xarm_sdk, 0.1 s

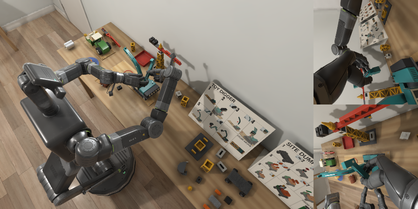R 568 3 257, -46 84 -28, 57 3 -82, 18, tips 16 31 124, 24 64 125, 6 64 125, -11 43 56, -22 41 51. L 500 -9 247, 81 10 -57, -24 95 -17, 40, tips 15 -19 124, 24 -74 126, 6 -74 125, -10 -40 66, -21 -39 59. Base. Camera 115 -568 1138, 33 37 -87, 75 -67 0
right.set_servo_cartesian([568.2, 3.1, 257.4, -108.8, -29.6, 37.9])
right.set_gripper_position(164)
right.move_thumb(15.6, 30.6, 124.0)
right.move_index(23.6, 64.4, 125.1)
right.move_middle(6.2, 63.7, 125.1)
right.move_ring(-10.5, 43.1, 55.8)
right.move_little(-21.8, 41.3, 51.1)
left.set_servo_cartesian([499.6, -9.0, 247.5, -163.2, 53.1, -152.1])
left.set_gripper_position(354)
left.move_thumb(15.1, -19.3, 124.5)
left.move_index(23.6, -74.2, 125.5)
left.move_middle(6.3, -74.4, 125.1)
left.move_ring(-10.0, -40.1, 66.2)
left.move_little(-21.0, -39.4, 59.5)
base.move(0.0, 0.0, 0.0)

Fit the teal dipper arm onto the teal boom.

right.set_servo_cartesian([568.5, 4.1, 257.2, -108.8, -29.6, 37.9])
right.set_gripper_position(30)
right.move_thumb(16.6, 44.4, 119.9)
right.move_index(22.4, 58.3, 123.7)
right.move_middle(6.1, 56.0, 122.1)
right.move_ring(-10.2, 42.6, 55.8)
right.move_little(-21.4, 41.3, 51.1)
left.set_servo_cartesian([521.2, -5.6, 231.3, -161.9, 52.9, -151.6])
left.set_gripper_position(355)
left.move_thumb(15.2, -18.8, 124.6)
left.move_index(23.5, -73.6, 125.8)
left.move_middle(6.3, -74.6, 125.1)
left.move_ring(-10.1, -39.5, 66.1)
left.move_little(-20.7, -39.4, 59.6)
base.move(0.1, -0.1, 0.0)
